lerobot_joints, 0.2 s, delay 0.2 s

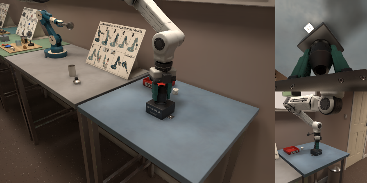R joints -12 94 126 100 -87 -54 30, 682 -221 79, 0 0 -100, 88 -48 0, 46. Torso joints 546. Base. Camera 65 -664 484, 65 61 -46, 69 -73 1
{"j1.pos": -11.5, "j2.pos": 93.6, "j3.pos": 126.0, "j4.pos": 100.0, "j5.pos": -86.9, "j6.pos": -54.0, "j7.pos": 30.4, "grip.pos": 49, "t1.pos": 546.4, "forward.pos": 0.0, "left.pos": 0.0, "turn_left.pos": 0.0}

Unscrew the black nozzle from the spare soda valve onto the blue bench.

{"j1.pos": -12.4, "j2.pos": 93.2, "j3.pos": 125.0, "j4.pos": 100.4, "j5.pos": -86.4, "j6.pos": -54.7, "j7.pos": -21.9, "grip.pos": 38, "t1.pos": 544.7, "forward.pos": 0.0, "left.pos": 0.0, "turn_left.pos": 0.0}
